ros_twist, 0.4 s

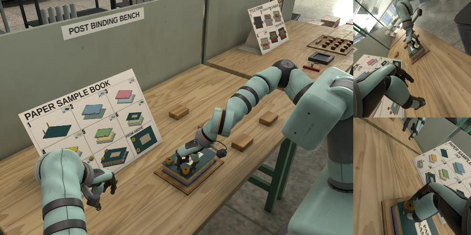R 521 16 63, -1 0 -100, 79 61 -1, 9, tips 12 25 104, 12 56 105, 6 38 52. L 564 286 128, 0 0 -100, -26 97 0, 29, tips 12 -11 105, 13 -67 105, 5 -37 62. Base. Camera 98 558 711, 54 -63 -55, -75 -66 1

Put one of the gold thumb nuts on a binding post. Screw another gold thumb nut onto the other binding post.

right_twist: {linear: {x: 0.002, y: 0.002, z: -0.001}, angular: {x: 0.01, y: -0.01, z: -1.87}}
right_gripper: {position: 0.000}
right_thumb: {thumb_x: 0.000, thumb_y: 0.000, thumb_z: 0.000}
right_index: {index_x: 0.000, index_y: 0.000, index_z: 0.000}
right_middle: {middle_x: 0.000, middle_y: 0.000, middle_z: 0.000}
left_twist: {linear: {x: 0.000, y: 0.000, z: 0.000}, angular: {x: 0.00, y: 0.00, z: 0.00}}
left_gripper: {position: 0.029}
left_thumb: {thumb_x: 0.000, thumb_y: 0.000, thumb_z: 0.000}
left_index: {index_x: 0.000, index_y: 0.000, index_z: 0.000}
left_middle: {middle_x: 0.000, middle_y: 0.000, middle_z: 0.000}
cmd_vel: {linear: {x: 0.000, y: 0.000}, angular: {z: 0.000}}
